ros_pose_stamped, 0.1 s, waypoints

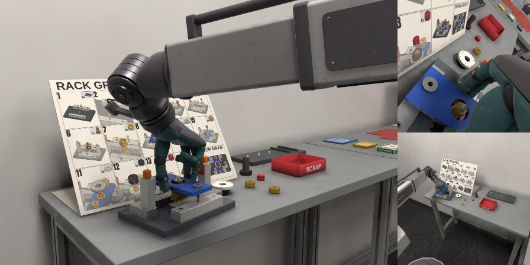R 700 27 68, 0 -1 -100, 6 -100 1, 50, tips 15 14 122, 22 79 123, 6 79 123, -8 29 64, -17 31 56. Camera 165 490 280, 71 -69 -16, -70 -72 -1
pose: {position: {x: 0.7000, y: 0.0266, z: 0.0684}, orientation: {x: 1.000, y: 0.031, z: -0.001, w: 0.006}}
gripper: {position: 0.0500}
thumb: {thumb_x: 0.0152, thumb_y: 0.0141, thumb_z: 0.1223}
index: {index_x: 0.0224, index_y: 0.0791, index_z: 0.1228}
middle: {middle_x: 0.0063, middle_y: 0.0790, middle_z: 0.1229}
ring: {ring_x: -0.0078, ring_y: 0.0287, ring_z: 0.0640}
little: {little_x: -0.0171, little_y: 0.0311, little_z: 0.0562}

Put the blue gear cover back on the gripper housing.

pose: {position: {x: 0.6976, y: 0.0261, z: 0.0684}, orientation: {x: 0.999, y: 0.031, z: -0.002, w: 0.007}}
gripper: {position: 0.0356}
thumb: {thumb_x: 0.0172, thumb_y: 0.0450, thumb_z: 0.1139}
index: {index_x: 0.0219, index_y: 0.0614, index_z: 0.1206}
middle: {middle_x: 0.0057, middle_y: 0.0614, middle_z: 0.1182}
ring: {ring_x: -0.0082, ring_y: 0.0290, ring_z: 0.0635}
little: {little_x: -0.0167, little_y: 0.0312, little_z: 0.0569}
